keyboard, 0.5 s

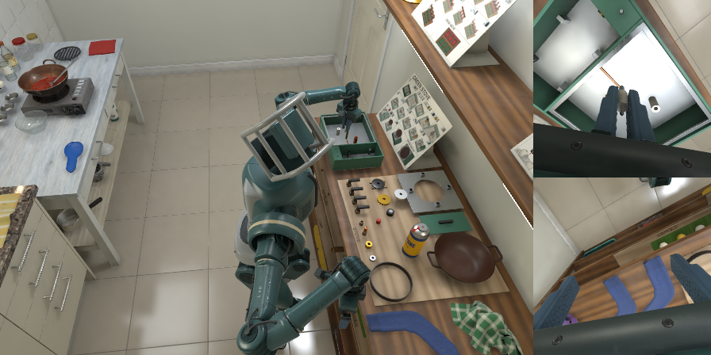R 209 1093 459, 0 100 0, 16 0 99, 110. L 363 1228 1394, 0 100 -1, -66 1 75, 12. Base. Camera 1390, -1 75 66, 100 1 0

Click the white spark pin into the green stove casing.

L> a3 f41 w96 q8 x6
